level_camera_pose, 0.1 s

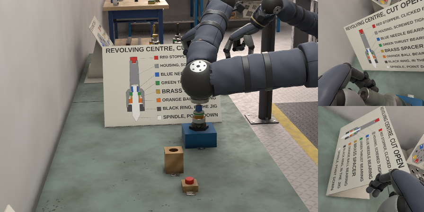R 277 392 1726, 0 100 0, -92 1 38, 47, tips 15 16 124, 24 78 126, 6 78 125, -10 40 66, -21 39 59. L 115 346 1497, 0 100 0, 68 0 -73, 20, tips 15 -28 124, 24 -63 126, 5 -63 125, -10 -43 56, -22 -42 51. Base. Camera 609, -1 31 95, 100 3 0
R569598681500600500408501538047t500500500i500500500m500500500r500500500l500500500 L529587624500600500568500427020t500500500i500500500m500500500r500500500l500500500 B500500500

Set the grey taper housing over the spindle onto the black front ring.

R569598681500600500408500538047 L529586624500600500568500427005t505471489i497518493m500513494l501500501
